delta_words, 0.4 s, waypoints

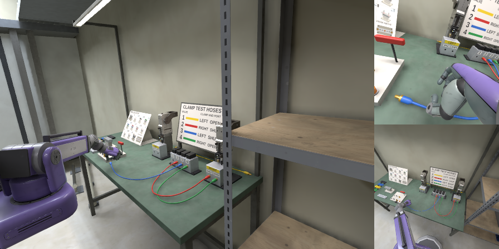R -536 529 1271, -14 93 35, 93 0 37, 11, tips 17 26 104, 18 69 106, 6 36 87, -8 31 79, -18 32 71. Base. Camera 586, -1 24 97, 100 6 0

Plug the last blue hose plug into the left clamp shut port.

R right 0 tipaway 0 close 1t500500500i500500500m500500500r500500500l500500500 B521497550
